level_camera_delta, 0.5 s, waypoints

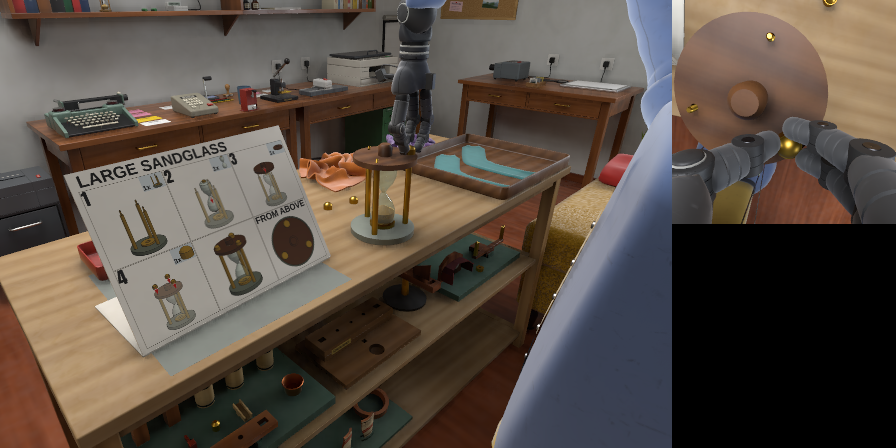R 158 277 973, 0 100 0, 61 1 80, 7, tips 0 -15 175, 15 8 177, -15 22 178. Base. Camera 493, 0 44 90, 100 1 0

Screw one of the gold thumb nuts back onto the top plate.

R500500502500585500493t500511495i500493498m500485495 B500500500
